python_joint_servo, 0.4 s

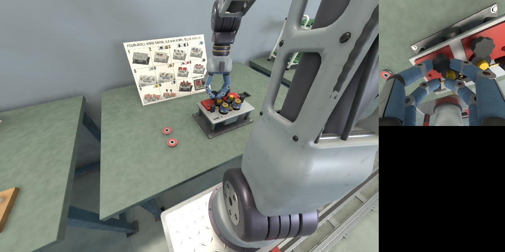R joints 20 10 115 1 64 93, 697 -134 133, -14 6 -99, -39 -92 0, 24, tips 18 -20 147, 18 19 147, -18 11 144, -18 -11 144. Torso joints 292. Base. Head -24 48. Camera 316 158 443, 61 -27 -74, -41 -91 0
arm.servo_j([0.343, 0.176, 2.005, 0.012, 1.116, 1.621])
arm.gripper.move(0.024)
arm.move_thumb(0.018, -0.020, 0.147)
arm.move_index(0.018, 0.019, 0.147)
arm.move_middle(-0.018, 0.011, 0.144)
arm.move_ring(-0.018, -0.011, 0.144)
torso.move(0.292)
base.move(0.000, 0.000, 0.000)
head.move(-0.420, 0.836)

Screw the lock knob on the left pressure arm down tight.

arm.servo_j([0.391, 0.151, 2.042, 0.165, 1.036, 2.480])
arm.gripper.move(0.008)
arm.move_thumb(0.018, -0.009, 0.143)
arm.move_index(0.018, 0.006, 0.142)
arm.move_middle(-0.018, 0.006, 0.141)
arm.move_ring(-0.018, -0.006, 0.142)
head.move(-0.423, 0.836)
